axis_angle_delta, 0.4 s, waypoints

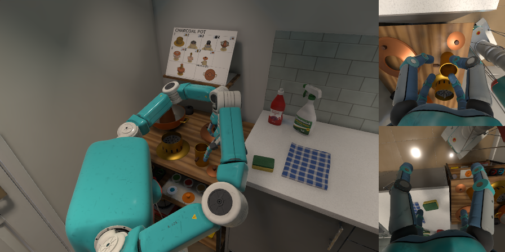R 416 -29 344, 0 0 -100, 0 100 0, 126, tips 0 -73 123, 72 0 123, 0 72 123, -72 0 123. L 478 254 219, 2 2 -100, 5 -100 -2, 43, tips 0 28 123, 29 0 123, 0 -28 123, -28 0 123. Base. Camera 221 -571 882, 11 81 -58, 98 -18 -6

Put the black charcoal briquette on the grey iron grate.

right position: 0.3 -0.2 0.0; rotation: 0.94 0.11 -0.31 0.2; thumb: 0.0 0.0 0.0; middle: 0.0 0.0 0.0
left position: 0.3 -0.2 0.0; rotation: 0.82 0.55 -0.16 0.2; gripper: 4.3; thumb: 0.0 0.0 0.0; index: 0.0 0.0 0.0; middle: 0.0 0.0 0.1; ring: 0.1 0.0 0.0
base: -0.5 -0.5 5.7
